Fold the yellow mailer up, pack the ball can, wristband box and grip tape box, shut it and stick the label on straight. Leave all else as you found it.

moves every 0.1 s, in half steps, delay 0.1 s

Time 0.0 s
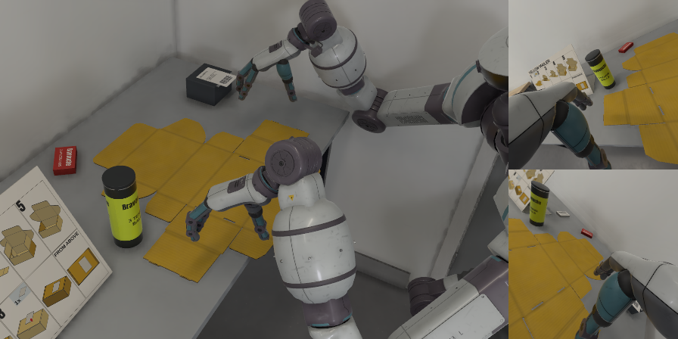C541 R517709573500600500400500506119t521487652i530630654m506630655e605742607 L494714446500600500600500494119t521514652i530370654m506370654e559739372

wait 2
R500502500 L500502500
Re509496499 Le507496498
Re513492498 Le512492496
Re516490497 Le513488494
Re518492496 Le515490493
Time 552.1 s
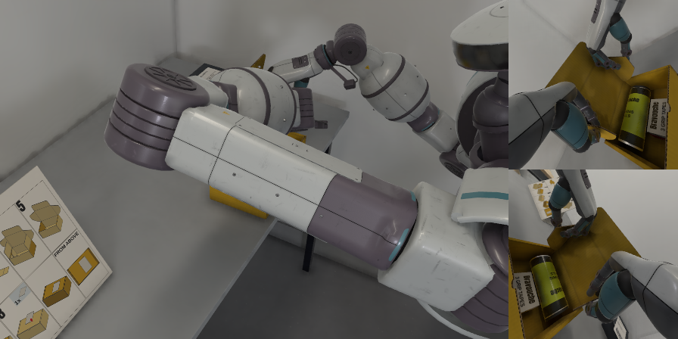C541 R521703556469591526406473481016t519534653i529564654m506576655e651724530 L499703512460591510533525409006t522459651i530440651m507425653e470606397

R510510497505502508500 L508510495505500510500e491538501
R508512496503502510500 L510512495503500510500t502495499m499503499
R508512496503500510500 L510512495503498510500i499501499
R509506499505500510500 L508508496505498510500t502495500e500520511
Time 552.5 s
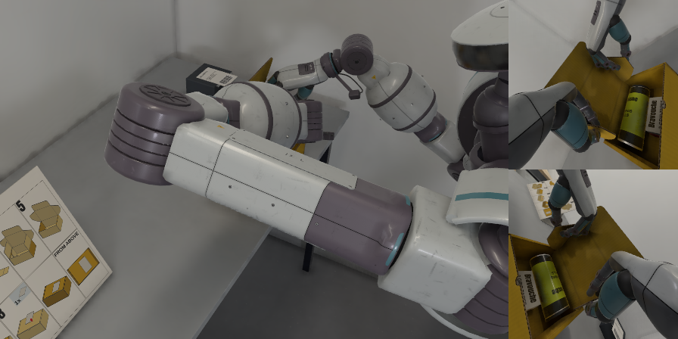C541 R523705555463588529407468481016t520533653i529564654m506576655e655727524 L501704511454588513531530410006t521459651i530440651m506425653e469613397

R510510495505500510500 L510512495505500508500t502495500e498530506
R508510495505502510500 L508512495505500508500e496534505
R508512496505502508500 L508512495505500510500i500502500e496538505
R508514496504500508500 L510514495503500510500e496540505
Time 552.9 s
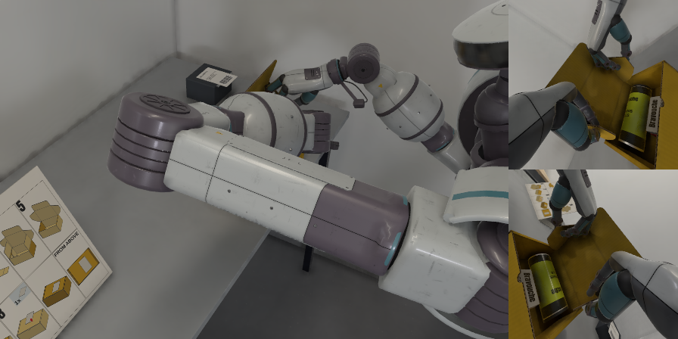C541 R525707555457584532410462479016t520533653i529564654m506576655e660730517 L502706510449584517529535411006t521458652i529439651m506424654e468618398

R507508498505500510500 L507510498505500510500m501504499e498536506
R510514497503502510500 L508514496505500510500e498540506
R510512495503502510500 L508514496505500510500t502496498i500502499e498542506
R508512495505500510500 L506514496505500510500m500504499e501540504
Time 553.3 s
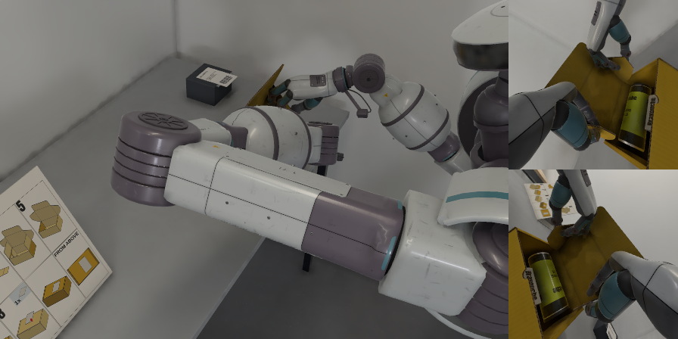C541 R526708554451580535413457478016t519533653i529564654m506576655e664734510 L504708509443579520526540412006t521458652i529440652m507424654e468626399

R508512495505500510500 L508516496505500510500e501542504
R508510496505500510500 L505512498505500510500e501540504
R508514496503500510500 L508516496503500510500e501542504
R508512496503502510500 L506514496505500510500e503540503
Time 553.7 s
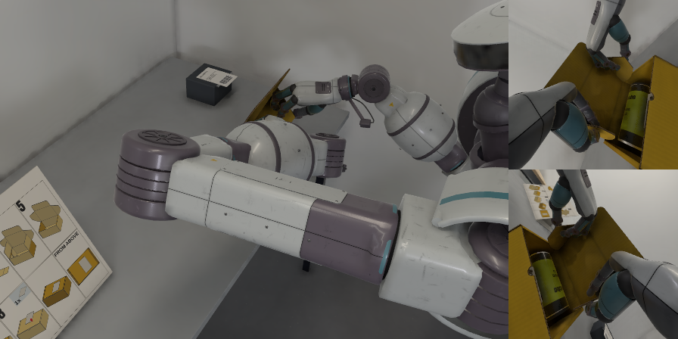C541 R528711553446575538416451476016t520534653i529564654m506576655e668736503 L506710508437574522522545413006t520459651i529440651m507425654e468634400

R507510498505502510500 L505512498505500510500e504540501
R508512496505500508500 L506514496505500510500t503495499m500503498e504544501
R508512496505500510500 L506514496505498510500i500501500e504544501
R506512496505500510500 L505514498505500510500e504542499
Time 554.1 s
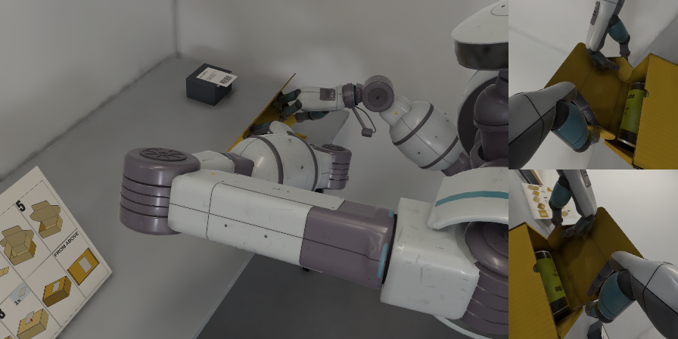C541 R529712552441570540420447474016t520534653i529564654m506576655e672737497 L507712507432569525518549415006t520458651i529440651m507425654e468642400

R505512498505500510500 L505514498505500510500e503540499
R505514498503500510500 L503514497505500510500
R505514498503500510500 L503514497505500510500t503496499e506530502
R505512498505502510500 L503512499503500510500
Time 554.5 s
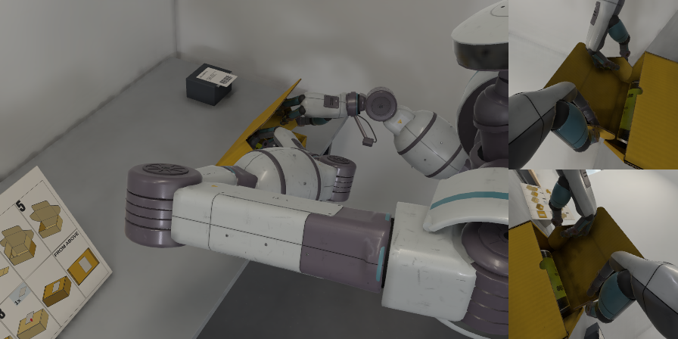C541 R530715552436564542424442472016t520534653i529564654m506576655e676738491 L508714507427563528514553417005t520458651i529440652m507425653e469650400

R505514498505502510500 L501516496503500510500m499503499e506532500
R503514497505500510500 L503516497505500510500
R503514497505500510500 L503518497505500510500e506538500
R504512499505500510500 L503516499505500510500e507538498
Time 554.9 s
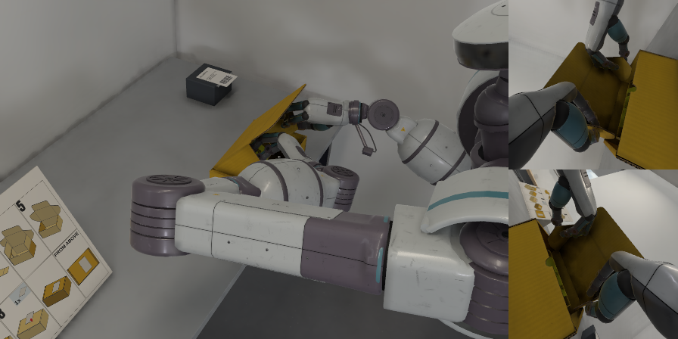C541 R531717551431557545428437470016t520534653i529564654m506576655e680737487 L509717506423557530510557418006t520458651i529440652m506424653e470656401

R504514499503500510500e525488496 L503516497505500508500i500502499e508540496
R503510499502500507500 L501510498504500506500
Lm501504499
hold
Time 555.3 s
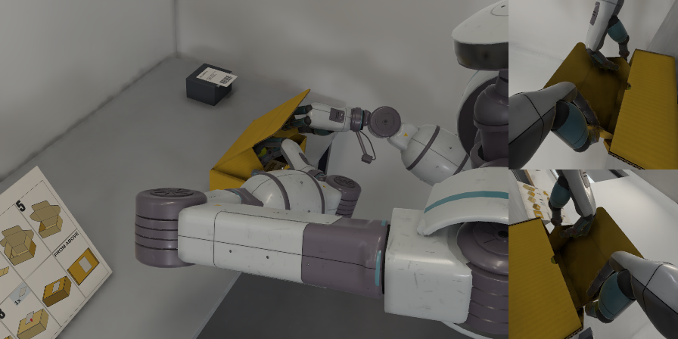C541 R532719551428552546432434468016t520534653i529564654m506576655e685735486 L510719506420551531507559420006t520458651i529440652m506424653e471662400

Lt504497500
hold
Li500501499
hold
hold
R497502501 Lt503496499
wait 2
L497502497497504503500t503497499i500500499m499502499e496504488
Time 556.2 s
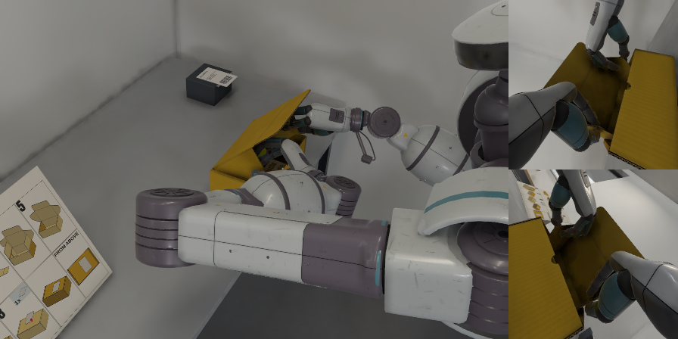C541 R532719551428552546432434468016t520534653i529564654m506575655e684735486 L510719506420551531507559420006t521459652i529440651m507425654e471662400

L496502494492508505500t503501499i500496499m499498499e491502473
L495502492490512505500t503507500i501485501m499492499e488498468
L496500492490512505500t503510501i501477502m499491500e488492470
L500500494490512505500t502510502i501482504m499491501
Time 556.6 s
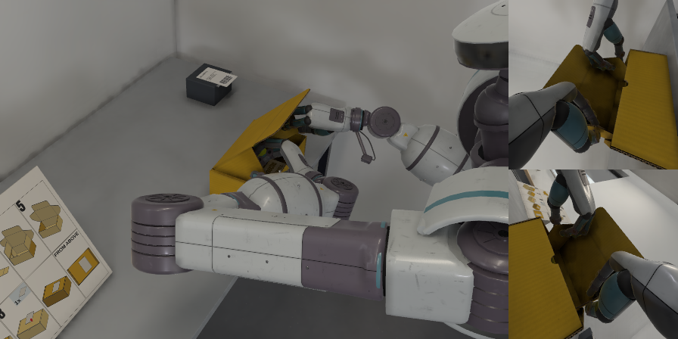C541 R532719551428552546432434468016t520534653i529564654m506576655e684735486 L509719505420550533500555417012t522461651i529435651m506422653e470662396

L502496494490512503500t501508502m500497502
L506496494491510501500t501505501m500501501
L509490493493508502500t499500500
L512486491495506502500t498497500
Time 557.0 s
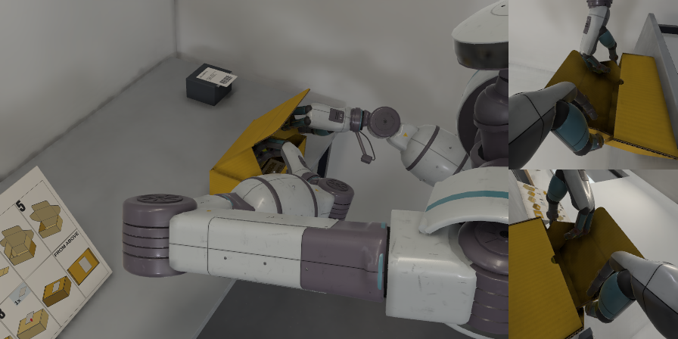C541 R532719551428552546432434468016t520534653i529564654m506576655e684735486 L510718504421551536492549413036t524472653i530417655m505415654e468658393

L517484489495504502500t498496500
L521480489497502501500e498486506
L524476487t499498500
L524478487
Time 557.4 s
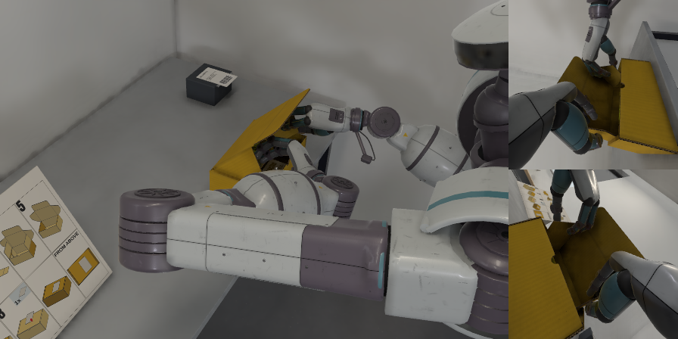C541 R532719551428552546432434468016t520534653i529564654m506576655e684735486 L513715501422550537488546412031t522469653i530417655m505417654e467655393

L524482487501500498500
L517486483506504489500e494500481
L509490476512508479500
R500500500 L497492467513510475500
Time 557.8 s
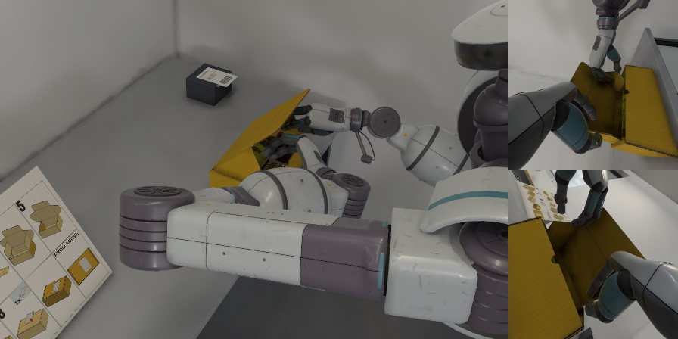C541 R532719551428552546432434468016t520534653i529564654m506576655e684736486 L518711498424552539489548413031t521468653i530417655m505417654e467655392

L494494459514512473500e480498408
L490494458516512474500
R500502500500502500500 L486496461514512473500e488496398
L488496468514512473500
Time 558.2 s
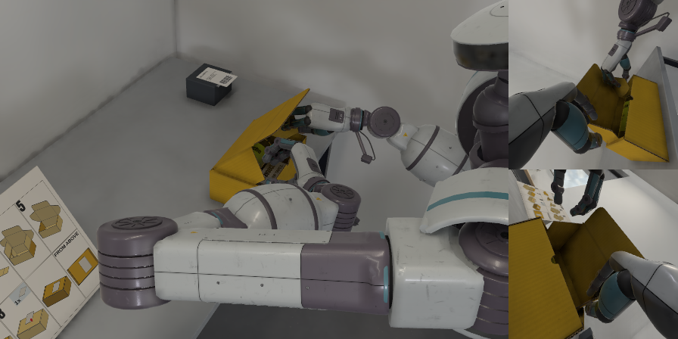C541 R532719551428552546432434468016t520534653i529564654m506576655e685735486 L518709491439561550492559419030t521467653i530417655m505417654e463655373

L489494477514512473500
L492494487514512473500e500500423
L491490495517512472500
L492486499517512472500
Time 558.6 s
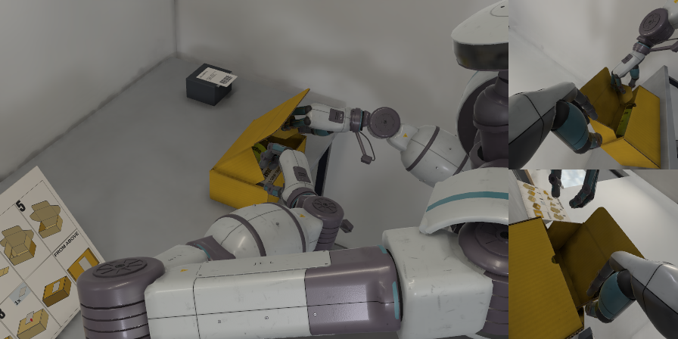C541 R532719551428552546432434468016t520534653i529564654m506576655e684736485 L517708486456566561498567426030t521467653i530417655m505417654e462655355

L492486497515512471500e507506439
L490482498515512471500
L489480500517512472500
L489482500517514472500e513518447
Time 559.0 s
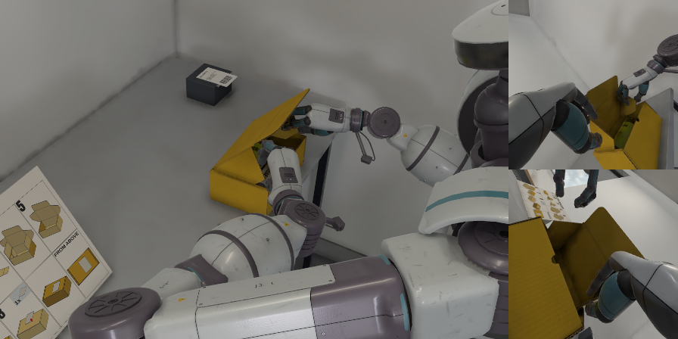C541 R532719551428552546432434468016t520534653i529564654m506576655e684735485 L516705486475566571507575434030t521467653i530417655m505417654e463656342

L489480500517514472500
R499500502 L489480502517512472500
L489480502517512472500
L489480500517512472500e518534462
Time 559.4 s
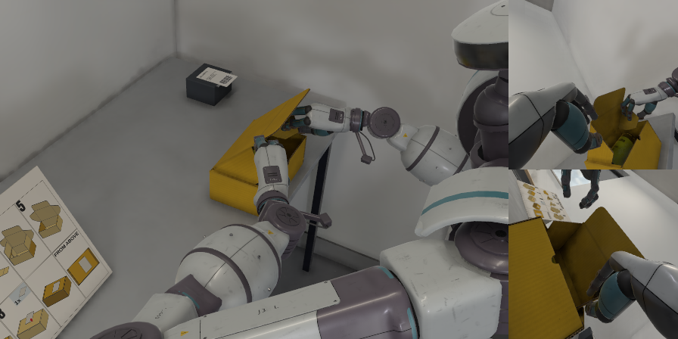C541 R532719551428552546432434468016t520534653i529564654m506576655e684736485 L515700487496560580518579441030t521467653i530417655m505417654e466661331

L487482500517512472500
L489484502515512471500
L489486502515512471500
L490488503517512472500e526556480
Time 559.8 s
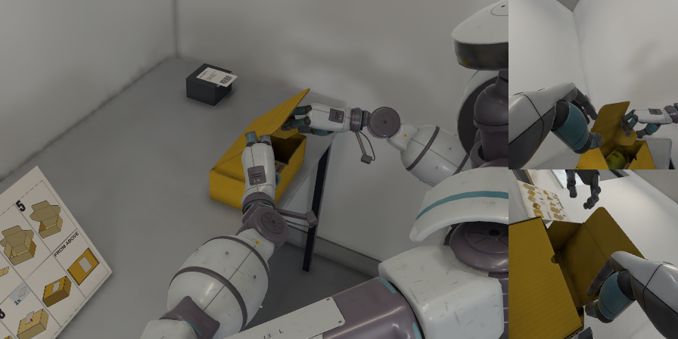C541 R532719551428552546432434468016t520534653i529564654m506576655e684736485 L513696487515550585529580448030t521467653i530417655m505417654e470668324

L491492501516510474500
L495494502511508481500
L497498503507504488500
L499498504505502491500
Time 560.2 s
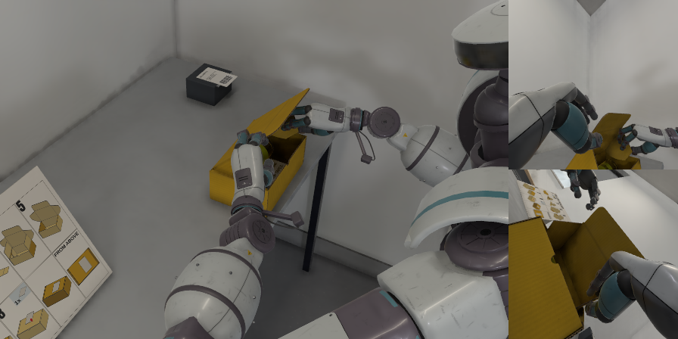C541 R532719551428552546432434468016t520534653i529564654m506576655e684736485 L512693487529538588540579453030t521467653i530417655m505417654e475678320

L502498505505504493500e510526502
L507496509506506494500e529562498
L507494509507504492500e552594491
L497498503505502493500e569606485
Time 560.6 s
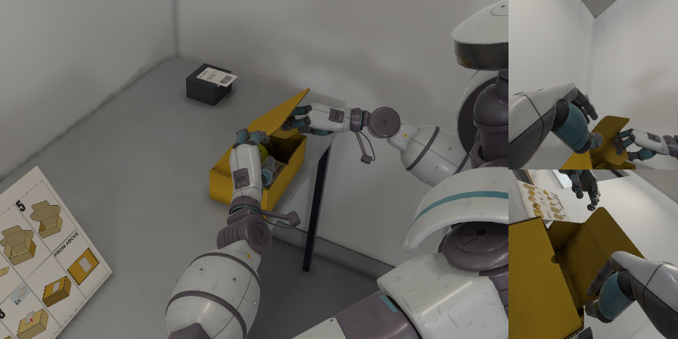C541 R532719551428552546432434468016t520534653i529564654m506576655e684736485 L513692489534533588543578454030t521467653i530417655m505417654e478685320

L495500502502502494500e578612490
L511496517502504494500e588626515
L519488524504504495500e604634536
L509488516506502496500e622630538
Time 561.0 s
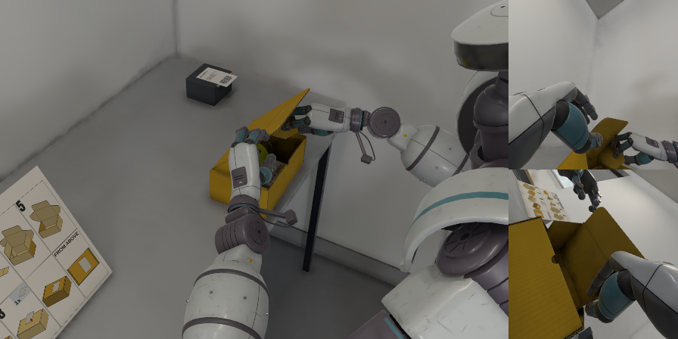C541 R532719551428552546432434468016t520534653i529564654m506576655e684736485 L514691490538530587545577454030t521467653i530417655m505417654e494709320

L491500497504500495500e640624532
L475514480503496492500e646610525
L481512482503496492500e601570520
L491506497504498495500
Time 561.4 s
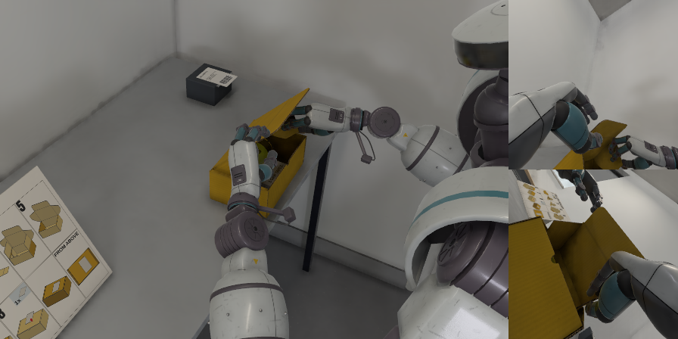C541 R532719551428552546432434468016t520534653i529564654m506576655e684736485 L512691490540526588547576455030t521467653i530417655m505417654e521734326

L498500506504502495500
L498500506502502494500
L499498504502502494500e505504508
L499498508507504488500
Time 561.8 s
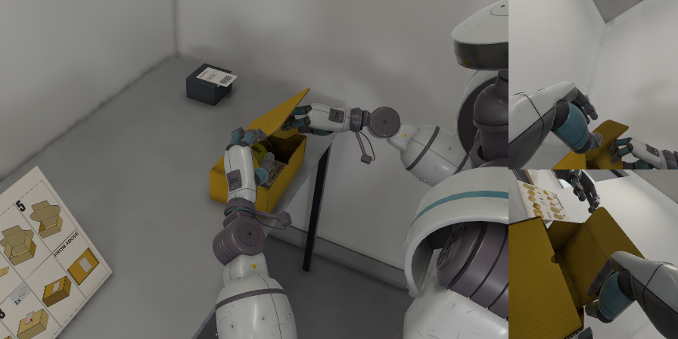C541 R532719551428552546432434468016t520534653i529564654m506576655e684736485 L511692490541523588550575457030t521467653i530417655m505417654e528739329

L500500517511508481500
L501502515511508483500
L499500508
hold
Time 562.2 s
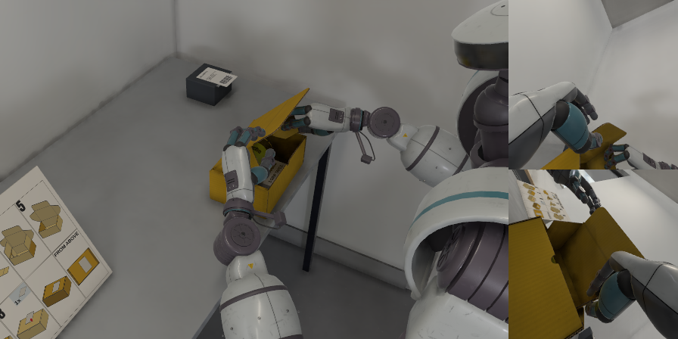C541 R532719551428552546432434469016t520534653i529564654m506576655e684736485 L511691492548513587556572459030t521467653i530417655m505417654e537745337

hold
hold
hold
L505500510501500498500
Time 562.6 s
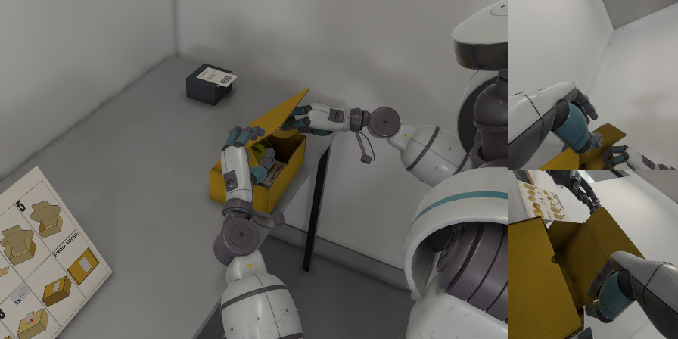C541 R532719551428552546432434468016t520534653i529564654m506576655e684736485 L511691493548512587557571459030t521467653i530417655m505417654e537745337

L506498517501500496500
L509498522501500496500
L509498522501502496500
L509498522501502496500
